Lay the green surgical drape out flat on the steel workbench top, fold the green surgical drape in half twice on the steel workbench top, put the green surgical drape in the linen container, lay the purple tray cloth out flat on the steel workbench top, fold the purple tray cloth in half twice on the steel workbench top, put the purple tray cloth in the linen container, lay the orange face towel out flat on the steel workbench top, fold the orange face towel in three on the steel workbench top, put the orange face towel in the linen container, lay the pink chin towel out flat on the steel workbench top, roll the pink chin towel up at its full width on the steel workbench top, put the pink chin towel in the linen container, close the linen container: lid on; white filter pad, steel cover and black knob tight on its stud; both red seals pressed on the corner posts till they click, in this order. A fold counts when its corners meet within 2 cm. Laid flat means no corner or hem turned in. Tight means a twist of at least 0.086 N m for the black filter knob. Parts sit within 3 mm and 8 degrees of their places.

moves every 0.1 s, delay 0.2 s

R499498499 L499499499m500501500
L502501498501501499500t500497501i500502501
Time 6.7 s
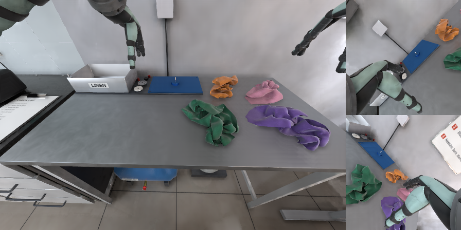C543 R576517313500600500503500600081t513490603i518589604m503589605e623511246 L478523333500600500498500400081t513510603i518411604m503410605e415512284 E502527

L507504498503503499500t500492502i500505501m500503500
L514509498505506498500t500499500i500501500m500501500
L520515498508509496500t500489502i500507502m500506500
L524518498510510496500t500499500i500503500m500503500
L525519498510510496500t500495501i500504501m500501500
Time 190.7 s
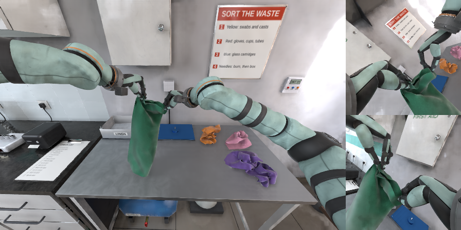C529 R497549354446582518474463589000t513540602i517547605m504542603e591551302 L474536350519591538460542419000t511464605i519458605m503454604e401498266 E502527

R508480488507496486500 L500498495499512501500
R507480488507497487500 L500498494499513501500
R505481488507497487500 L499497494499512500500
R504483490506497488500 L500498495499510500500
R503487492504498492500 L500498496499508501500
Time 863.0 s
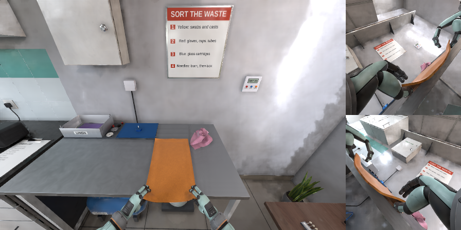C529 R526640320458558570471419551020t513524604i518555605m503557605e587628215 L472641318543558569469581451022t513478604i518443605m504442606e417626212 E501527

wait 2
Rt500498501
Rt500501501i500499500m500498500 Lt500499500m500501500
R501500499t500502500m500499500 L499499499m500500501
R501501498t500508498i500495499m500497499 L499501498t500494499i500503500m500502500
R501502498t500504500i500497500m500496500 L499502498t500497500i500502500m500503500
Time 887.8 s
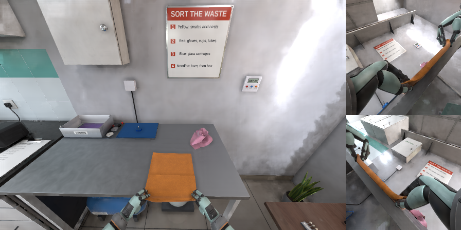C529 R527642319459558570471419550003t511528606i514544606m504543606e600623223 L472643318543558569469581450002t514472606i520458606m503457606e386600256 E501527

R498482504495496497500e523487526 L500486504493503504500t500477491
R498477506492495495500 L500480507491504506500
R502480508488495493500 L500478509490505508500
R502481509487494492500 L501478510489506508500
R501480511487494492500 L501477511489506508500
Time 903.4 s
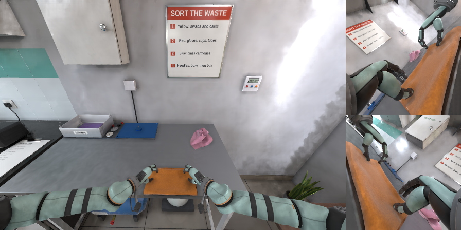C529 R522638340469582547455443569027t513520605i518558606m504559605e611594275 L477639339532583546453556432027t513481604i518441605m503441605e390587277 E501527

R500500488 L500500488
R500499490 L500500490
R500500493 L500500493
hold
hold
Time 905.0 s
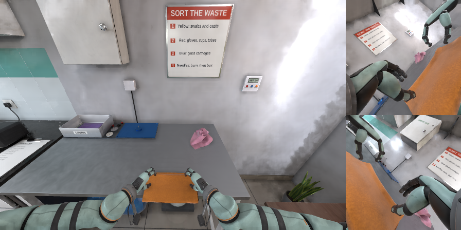C529 R522631331471579554463439570035t513514605i518562606m504562605e613598269 L476632330531578554461562432036t513487605i518438605m503438605e387590271 E501527

R501498466507500504500t500494500i500506500m500507500e504514472 L500497465508500496500t500505500i500493500m500494500e495513476
R501502469507500504500t500499500i500501500m500501500e503513474 L499502468507500496500t500502500i500497500m500497500e496513476
R501515475507500503500t500494500i500506500m500506500e500514475 L498515475506500496500t500507500i500493500m500493500e500516478
R502526483506500503500t500498500i500502500m500501500e496514478 L497526482505500497500t500502500i500499500m500498500e504517480
R501529492506500503500t500493500i500507500m500507500e493514484 L498529491506500497500t500507500i500494500m500493500e508518486
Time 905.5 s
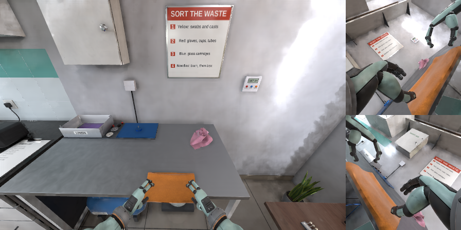C529 R523630315466569564468428561043t513512605i518567606m503567605e616604257 L476631315535569563467572440045t513489604i518432605m503432605e384595260 E501527

R500526499506500503500t500498500i500502500m500502500 L500526499506500497500t500502500i500499500m500499500
R499518504506500503500t500493500i499506500m500507500 L501519504505500497500t500507500i500493500m500494500
R499511506504500502500t500490500i499510500m500510500 L502510506505500497500t500509500i500491500m500492500
R499505510502500501500 L502504509
R499501513 L503501513
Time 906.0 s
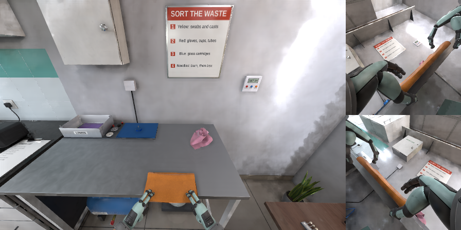C529 R523644314462559571473419553056t513505605i518574606m503574606e612611249 L476645313539559570471580448058t513496604i518425605m503425605e388604253 E501527

R498499515 L503499515
R498499515t500501500i500499500m500499500 L502499515t500499500i500501500m501500500
R499498511t500503500i501500500m500499500 L502499510m500501500
R499498505t500508501i500497501m500497500 L501498506t500496500i500503500m500503500
R500495500t500503500i500498500m500496500 L499495500t500494500i500505500m500505500
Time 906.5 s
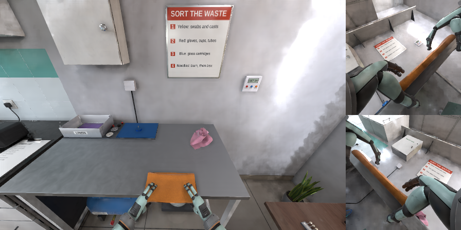C529 R522645321462558572473419552071t513498605i517581606m503581606e609613252 L477646320539558571472581449071t513503604i518419605m503419605e391606256 E501527

R502492496t500505500i500493500m500493500 L498492496t500492500i500508500m500507500
R502490495t500508499i500492499m500489500 L498490495t500489500i500511500m500511500
R502489496t500509499i500492499m500488500 L498489496t500495500i500503500m500501500
R502490497t500509499i500492499m500495499e505495502 L499490497i500501500m500501500
R501492498t500503500i500496500m500495500 L500492498t500496500i500505500m500504500
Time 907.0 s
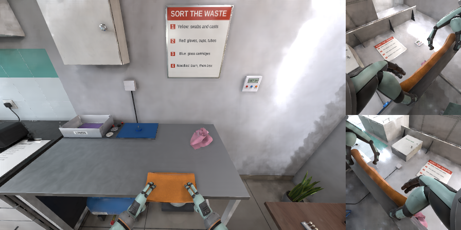C529 R522642321462559572473419552053t513507605i518573606m503572606e610612253 L477643320539558571472581449051t513493604i518429605m503429605e390605257 E501527

Rt500503500i500495500 Li500505500m500505500
Rt500502500i500498500m500498500 Lt500495500i500505500m500505500
Rt500509499i500494499m500496499 Lt500499500i500501500m500501500
R500498498t500501500i500499500m500499500 L500498499t500492499i500505499m500503499
Rt500506500i500495500m500497500 Lt500499500i500502500m500502500
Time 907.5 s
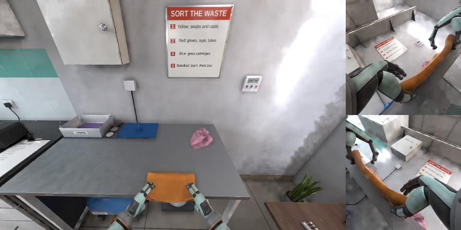C529 R523640321462558572473419552040t513513604i517566605m503565605e611610253 L476641320539558571472581449042t513488604i518434605m503432605e389604256 E501527

Rt500497500i500501500m500501500 Lt500496500i500503500m500502500
Ri500501500m500501500 Lt500502500i500499500m500501500
Lt500501500i500499500m500501500
hold
hold
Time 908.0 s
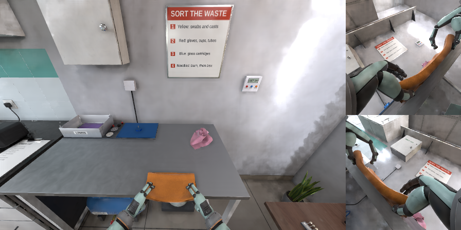C529 R523639321462558572473419552038t513514604i518565605m503564605e611610253 L476640320539558571472581449038t513486604i518436605m503435605e389604256 E501527

R501499499t500503500i500498500m500498500 L500499499t500498500i500502500m500502500
R502500498m500499500 L499500499i500501500m500501500
R502501497t500509499i500495499m500497499 L499501497t500492499i500505499m500502499
R502502496t500503500i500496500m500496500 L498502496t500496500i500504500m500504500
R502503496t500507500i500492500m500491500 L498502496t500492500i500509500m500510500e499498501
R501503496t500502501i500497501m500496501 L498503497t500498501i500503501m500504501
R501502497i500496500m500496500 L499503498t500498500i500504500m500504500
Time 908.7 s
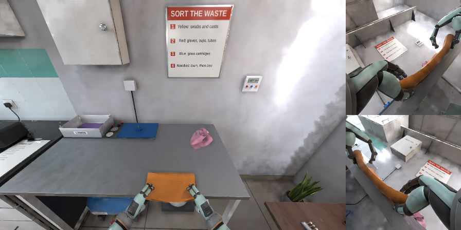C529 R524641320462558572473419552028t513520604i517560605m503561605e612610252 L476642319539558571472581449028t513480604i518440605m503438605e389604256 E501527

R501501498t500503500i500495500m500495500 L499502498t500497500i500504500m500505500
Rt500504500 Lt500496500i500505500
Rt500504500i500495500m500495500 Li500504500m500505500
Rt500504500i500495500m500495500 Lt499496500i500505500m500505500
Rt500504500i500495500m500495500 Lt499496500i500505500m500505500
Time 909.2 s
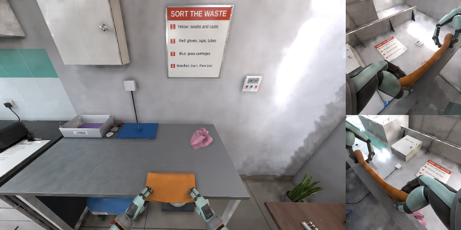C529 R524642319462558572473419552016t513524604i517553605m503553605e612611251 L475643319539558571472581449016t513476604i518447605m503447605e389604256 E501527

Rt500505500i500495500m500495500 Lt500496500i500505500m500505500
Rt500505500i500494500m500494500 Lt500495500i500506500m500506500
Rt500506499i500493499m500493499 Lt500494499i500507499m500507499
Rt500507500i500492499m500492499 Lt500494500i500508499m500507499
Rt500503499i500491498m500496498 Lt500498499i499509498m500508498
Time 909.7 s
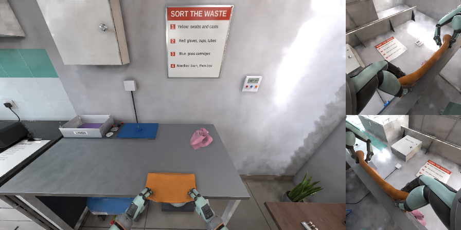C529 R524642319462558572473419552009t513527605i518548607m503548607e612611251 L475643319539558571472581449009t513473605i518451606m503452607e389604256 E501527

Rt500511497m500494497 Lt500491497m500506497
Rt501519494i499486495m501491496 L500499499t501483495i498512496m501508496
Rt502525491i498484493m501489495 Lt502476492i498515494m501510495
Lt502477492
Li500516493
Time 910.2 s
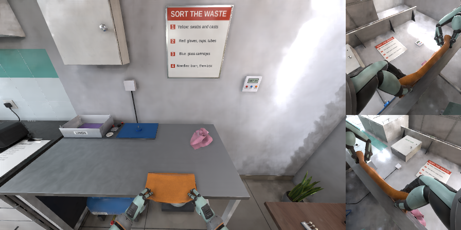C529 R524642319462558572473419552007t513526606i519545606m503547607e612611252 L475643319539558571472581449007t513473605i518454607m503454607e389604256 E501527

hold
hold
hold
R501497500 L500496500
R500493501499500500500 L500492500499500501500
R500487503498500499500 L500487502498500501500
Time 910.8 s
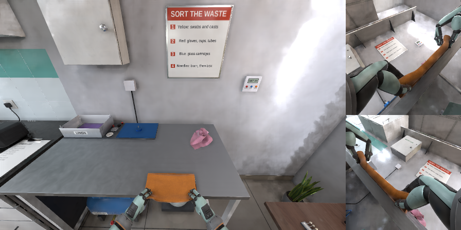C529 R524642319462558572473419552005t512528605i516545606m503546607e612611252 L475643319539558571472581449004t512471605i514454606m503455607e389604256 E501527

R500482504498500499500 L501482505498500501500
R500479506498500499500 L501479507498500501500
R500478507498500499500 L500478507498500501500
R500477509497500499500e505488514 L500477509498500502500e495486512
R500476510497500498500e505485517 L500477511497500502500e496484514
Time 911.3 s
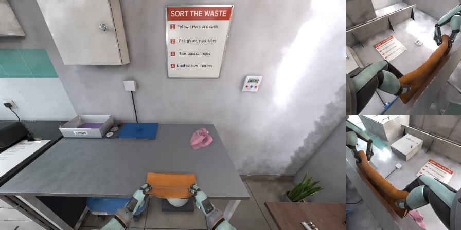C529 R524635321463561570472421554005t512528605i516545606m503546607e614608254 L475636321538561569470579446004t512471605i514454606m503455607e387600258 E501527

R501475512497500498500e504484518 L501475513496500502500e497483514
R501474514497500498500 L501474514497500502500e497482516
R501473516497500498500 L501473516497500502500
R500472519496500498500 L501472518497500502500
R501470522496500498500 L501471520497500502500
